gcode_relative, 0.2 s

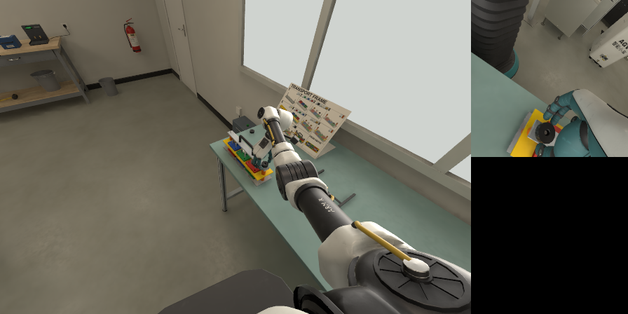R 537 -369 950, 3 -20 -98, -15 97 -20, 36, tips 15 21 124, 24 73 125, 6 72 125, -10 40 66, -21 39 59. Base. Head -22 45. Camera 68 -35 1558, 65 -26 -71, -37 -93 0

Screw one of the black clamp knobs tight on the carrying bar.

G91 G1 X0.0 Y0.0 Z0.0 A0.0 B0.0 C0.0 S26.7
M100 (thumb) 0.1 4.9 0.0
M100 (index) 0.0 -5.0 0.0
M100 (middle) 0.0 -5.0 0.0
